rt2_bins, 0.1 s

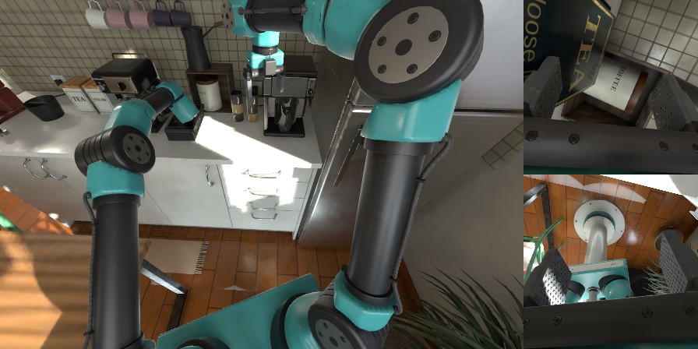R 606 -234 322, 0 0 -100, 0 -100 0, 94. L 944 46 138, 92 9 -39, 39 3 92, 94. Camera 44 -26 589, 63 -22 -75, -33 -94 0

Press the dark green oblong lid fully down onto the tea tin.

0 128 128 128 128 128 128 0 128 128 128 128 128 128 1
